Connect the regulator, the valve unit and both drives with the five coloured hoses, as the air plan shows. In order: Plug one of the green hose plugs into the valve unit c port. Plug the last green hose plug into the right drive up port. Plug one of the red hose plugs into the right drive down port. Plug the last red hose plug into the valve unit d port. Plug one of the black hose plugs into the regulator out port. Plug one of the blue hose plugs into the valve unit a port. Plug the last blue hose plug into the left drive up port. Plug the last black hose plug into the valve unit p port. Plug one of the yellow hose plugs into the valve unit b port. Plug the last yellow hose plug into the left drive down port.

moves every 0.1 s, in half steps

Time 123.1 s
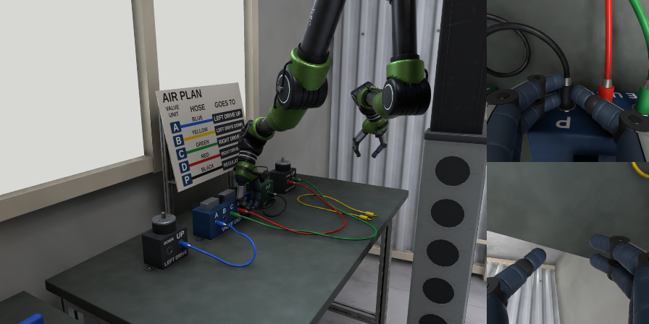C515 R615588617485596525401485499045t500468646i512531647m488530646e607526517 L502615554510599505438510422006t500511644i512488646m488487647e533517494

L497498501502498501500
L498498499504498505500
L499498497
hold
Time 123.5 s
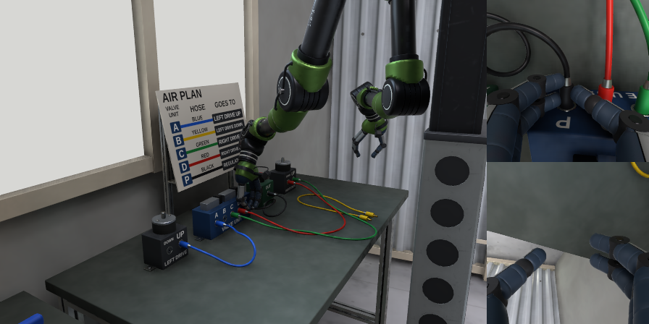C515 R615588617485596525401485499045t500468646i512531647m488530646e607526517 L502615554508599506438510422006t500511644i512488646m488487647e534518492

L501498498
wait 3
L499500497i500519491
L498498499t500483491i500515493m500517492
Lt500495497i500505497m500506496
Lt500507501i500494500m500496499
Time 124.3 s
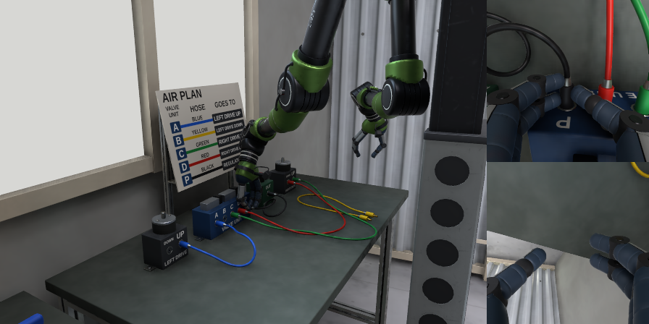C515 R615588617485596525401485499045t500468646i512531647m488530646e607526517 L502615554508599507438510422007t500512644i512488646m488487647e535519492

Lt500510502i500492501m500493500
Lt500510502i500491500m500493500
L499500497t500506501i500494500m500494500
R500498500 L501496496t500502500i500498500m500495500
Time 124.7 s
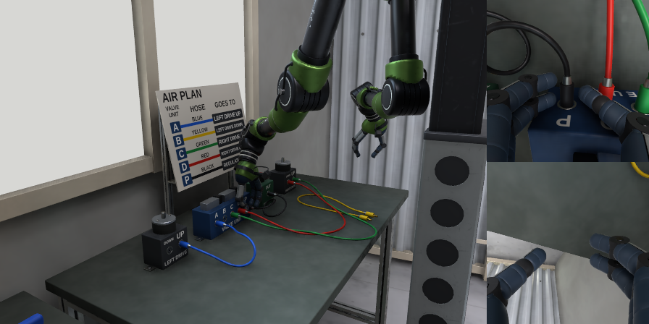C515 R615588617485596525401485499045t500468646i512531647m488530646e607526517 L502615555507599507438510422023t500520645i512480646m488480646e534518492

R493498510502500497500 L502482494
R484498525503500495500 L508462488503498502500t500507501i500496500m500493500
R474498543507502490500 L526448479513498513500t500512500i500490500m500491500
R468498556509502489500 L545440467524494525500t500510500i500491500m500493500
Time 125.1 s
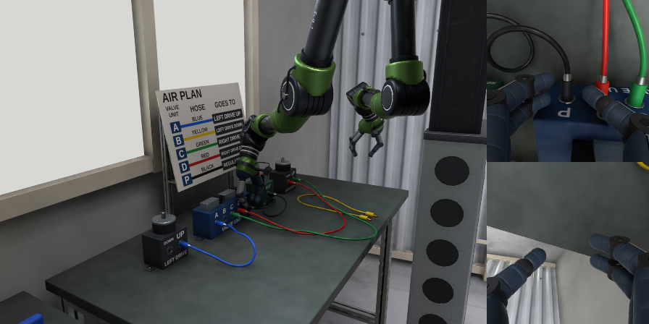C515 R612588621488596527401488499045t500468646i512531647m488530646e608527520 L503610554505599509439510422035t500526646i512476647m488473646e537522486

R464498562510502488500 L561448454530476524500
R462498566510502488500 L569462449530452512500
R466498559508502488500 L567480448524430496500
R470498550507502490500 L561494451518420483500
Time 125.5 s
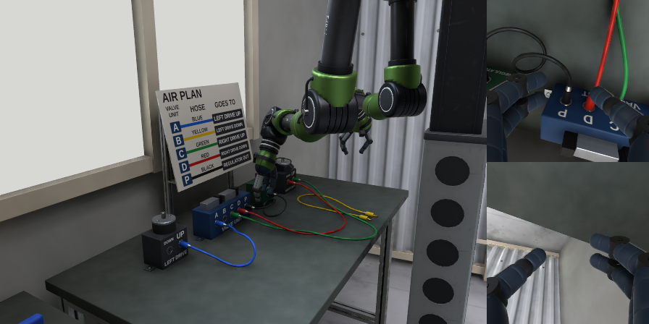C515 R606588633496595532400495500045t500468646i512531647m488530646e609529531 L514602546491596525457519412045t500532645i512470647m488470647e546528466

R479498532504502493500 L556500455514416475500
L553502456513414473500
L554502454512414470500
L555502452512414470500
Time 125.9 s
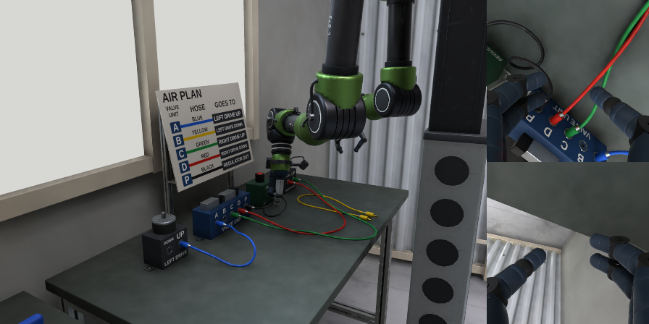C515 R603588637499594534400499501045t500468646i512531647m488530646e609529535 L522603540491595528502529404045t500532645i512470647m488469647e547529457

L557502453512416467500
R502498497 L556504455509416468500
L555506457507416467500
L553510456507416467500
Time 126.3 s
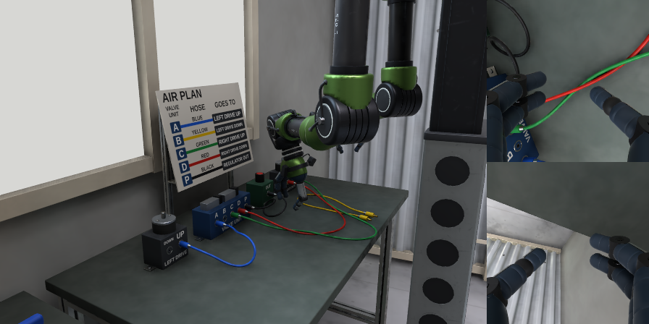C515 R604588637499594534400498501045t500468646i512531647m488530646e609529535 L533603532493595531559529425045t500532645i512470647m488469647e550530447

L553512456506416466500
L553514456503416466500
L555516457501416465500
L555518457500418467500
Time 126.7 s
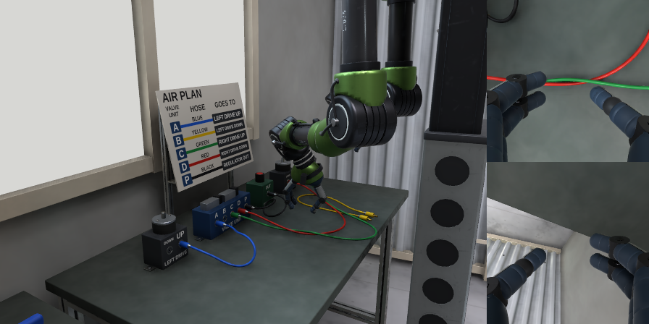C515 R604588637499594534400498501045t500468646i512531647m488530646e609529535 L543606525497595530593514465045t500532645i512470647m488469647e554528435

L555518457497418467500
L552518457497416467500
L552520457496416466500
L553522456495416468500
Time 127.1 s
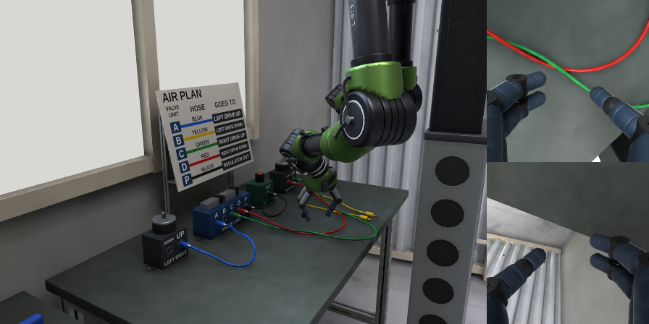C515 R604588637499594534400498501045t500468646i512531647m488530646e609529535 L552609518501596528599495515045t500532645i512470647m488469647e557525423

L551520459495420471500
L547518461495426475500
L538514467495438478500
L528512475497452483500
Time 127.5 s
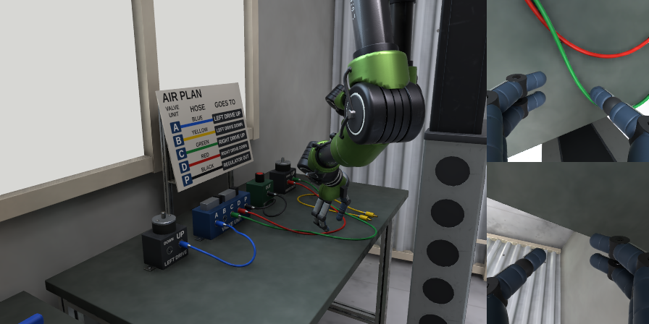C515 R604588637499594534400498501045t500468646i512531647m488530646e609529535 L560612511504597525580481557045t500532645i512470647m488469647e555522412

L519508486499470490500
L510504492
hold
L501498498500500500500
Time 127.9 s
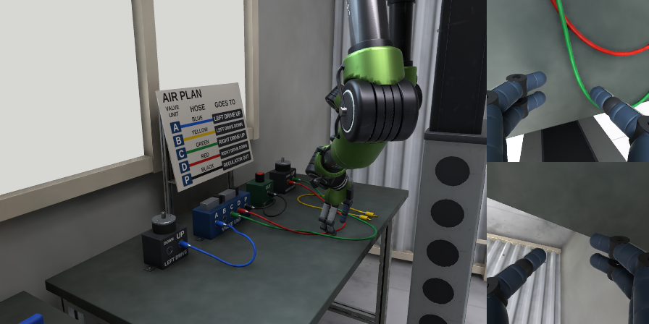C515 R604588637499594534400498501045t500468646i512531647m488530646e609529535 L563613509505597525571478568045t500532645i512470647m488469647e552520409

hold
hold
L500500500
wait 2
R502500501
hold
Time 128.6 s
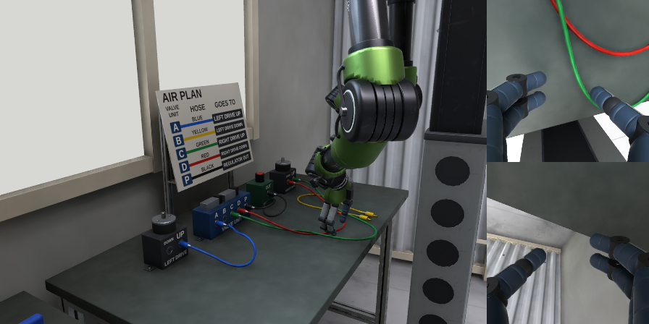C515 R604588637499594534400498501045t500468646i512531647m488530646e609529535 L563613510506597525571478567045t500532645i512470647m488469647e552521409

hold
hold
hold
B499495500
B498485500
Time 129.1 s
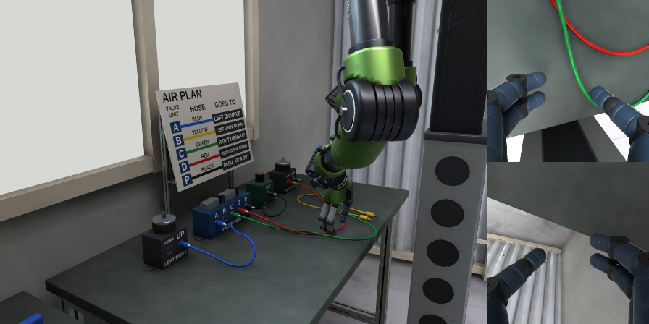C515 R604588637499594534400499501045t500468646i512531647m488530646e609529535 L563613510506597525571478567045t500532645i512470647m488469647e552521409

B497472500
B496460500
B495450500
B495444500
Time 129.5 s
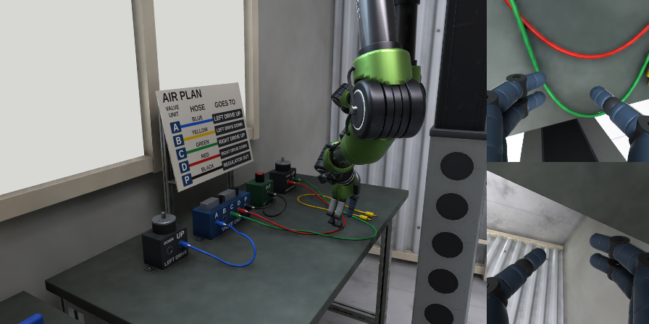C515 R613588649499594534400499501045t500468646i512531647m488530646e618529548 L572613522506597525571478567045t500532645i512470647m488469647e561521422

B495441500
B495443500
B495448500
L499500494 B495456500
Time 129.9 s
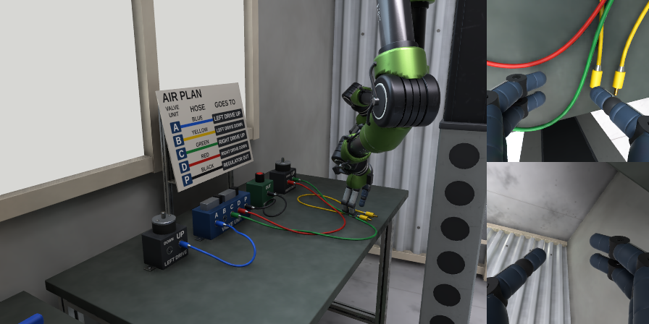C515 R628589670499594534400498501045t500468646i512531647m488530646e633529567 L587613543505597525571479567045t500532645i512470647m488469647e576521441

B496465500
B498478500
hold
hold
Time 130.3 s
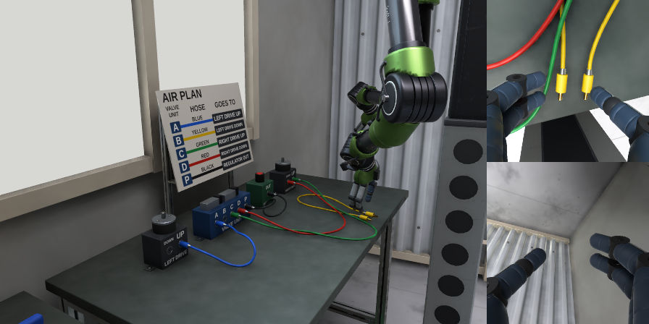C515 R635589678499594534400498501045t500468646i512531647m488530646e639529575 L594613551505597525571479567045t500532645i512470647m488469647e582520449

hold
hold
hold
hold
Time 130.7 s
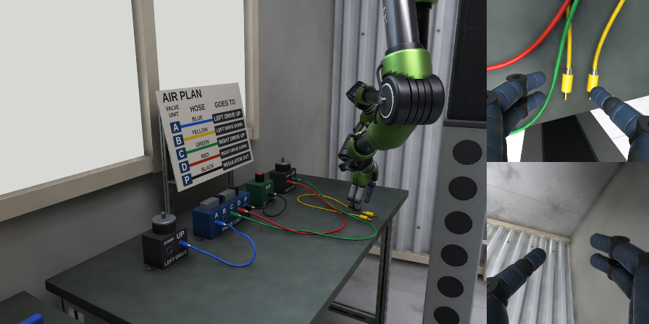C515 R633588676499594534400499501045t500468646i512531647m488530646e639529575 L592613549506597525571478567045t500532645i512470647m488469647e582521449

R505502503
hold
hold
hold
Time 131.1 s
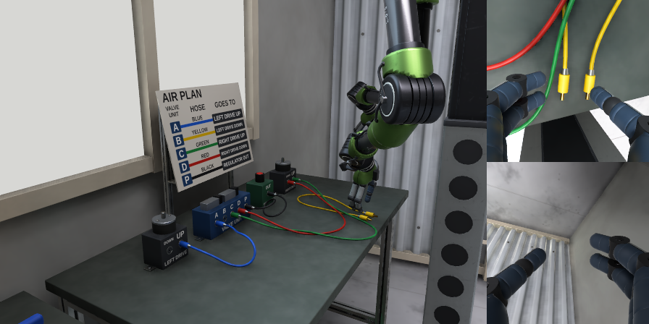C515 R634588677499594534400498501045t500468646i512531647m488530646e639529575 L593613550505597525571479567045t500532645i512470647m488469647e582521449

L498508503492500502500t500495500i500505500m500505500
L498516511483502503500t500488500i500511500m500512500
L498522518477502506500t500498500i500502500m500502500
L496524517474502507500t500490497i500508498m500508498
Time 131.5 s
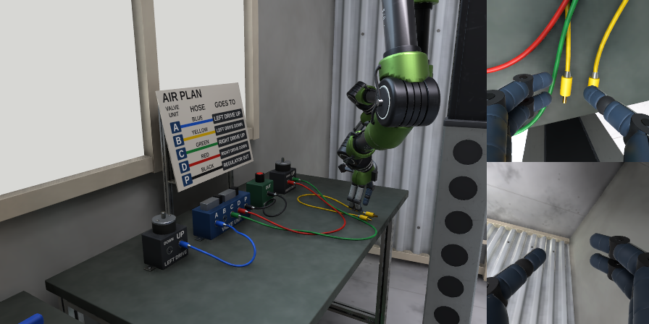C515 R634588677499594534400498501045t500468646i512531647m488530646e639529575 L592616551504598518572485568031t500525645i512476647m488477647e581523454

L497526515474502507500t500496500i500505500m500504500
L497526512477502506500t500490497i500508498m500508498
L499526509482502505500t500501502i500501501m500501501
L503524507486500503500t500496499i500504499m500503499
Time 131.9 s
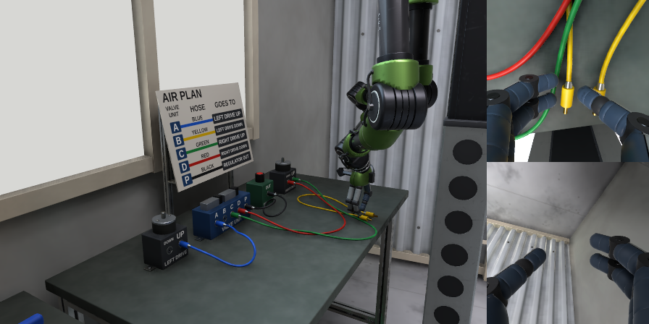C515 R634588677499594534400498501045t500468646i512531647m488530646e639529575 L592620553501600504573497569019t500518644i512482646m488482645e580526463

L509516508t500489496i500509497m500509497
L516508513t500497500i500502500m500502500
L519502515t500505503i500496502m500497502
L519498515t500512503i500490502m500490502
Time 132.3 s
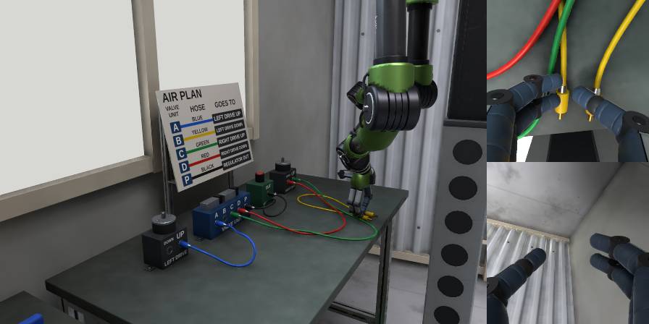C515 R634588677499594534400498501045t500468646i512531647m488530646e639529575 L594622555500600500572500569014t500515644i512485646m488484645e579527467

L515490503506500499500i500492501m500491502
L509484489508500498500t500505500m500493501
L506476480511500498500m500495501
L503474478511500498500m500499500
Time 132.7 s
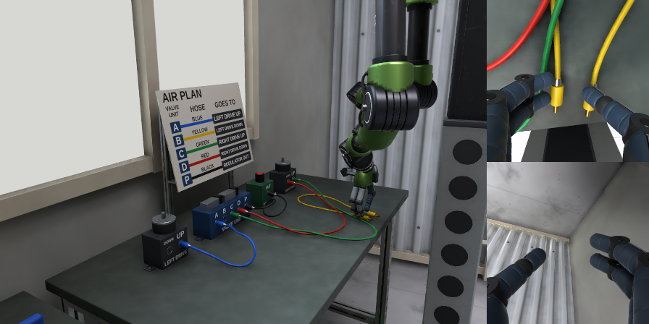C515 R634588677499594534400498501045t500468646i512531647m488530646e639529575 L596620555501600504573497569031t500524645i512477647m488475647e578526464

L502482482508500498500m500502500
L501492491506500499500
hold
hold
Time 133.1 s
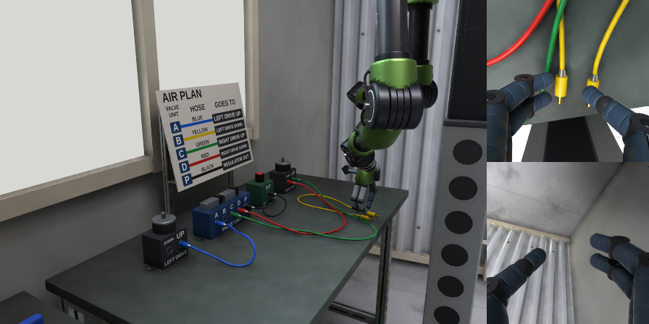C515 R634588677499594534400498501045t500468646i512531647m488530646e639529575 L596618553502600508573494569030t500524645i512477647m488476647e577525460

hold
L488506504494500501500t500496500i500504500m500504500
L480512509489502502500t500495499i500504499m500505499
L480520509486502503500t500498500i500503500m500504500
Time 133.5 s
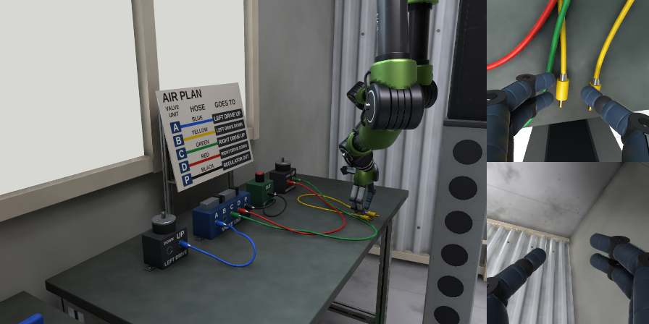C515 R634588677499594534400498501045t500468646i512531647m488530646e639529575 L594619554501600505573496569025t500521645i512479646m488479647e579526462

L490524505t500494498i500505499m500506498
L502520508494500501500t500486495i500511497m500511496
L511512512t500498500i500501500m500502500
L520504518t500505502i500497501m500496501
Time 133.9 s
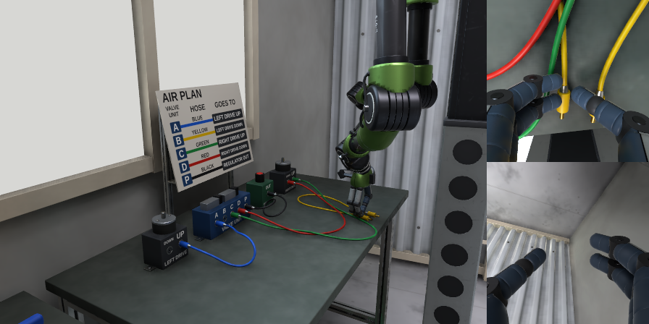C515 R634588677499594534400498501045t500468646i512531647m488530646e639529575 L594622555501600500573499568008t500512642i512487645m488487644e579527467

L521498516t500512503i500491502m500490502
L518490505502500501500t500509502i500493501m500491502
L512484493m500493501
L506476483503500499500
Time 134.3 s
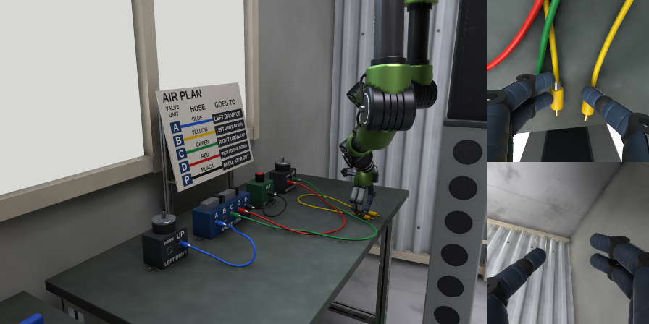C515 R634588677499594534400498501045t500468646i512531647m488530646e639529575 L597621557500600501573500568029t500523646i512478647m488477647e578527468

L503474478504500498500m500499500
L502482482m500501500
hold
hold
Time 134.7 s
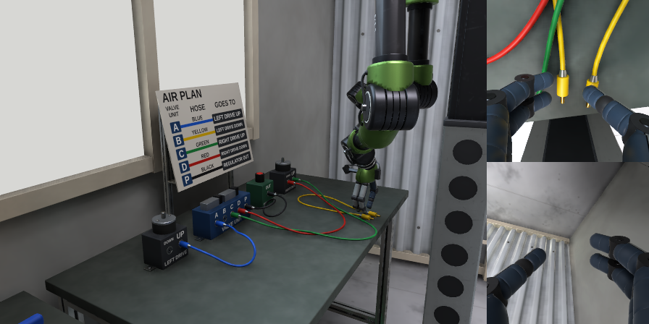C515 R634588677499594534400498501045t500468646i512531647m488530646e639529575 L597618554501600502573498568030t500524646i512477647m488476647e577526463

L500498500
hold
hold
L499504497499496502500t500499500m500501500
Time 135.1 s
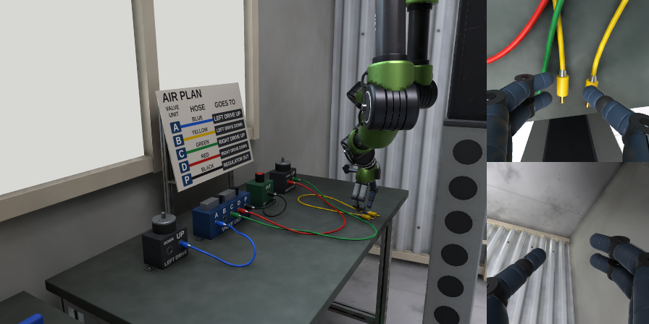C515 R634588677499594534400498501045t500468646i512531647m488530646e639529575 L597618554501600502573498568030t500524646i512477647m488477647e577526463

L498508496499492502500t500492498i500505499m500506499
L498514496497490501500t500496500i500503500m500504500
L498518496497490501500t500494498i500505499m500505499
L499520497t500486494i500512496m500512496
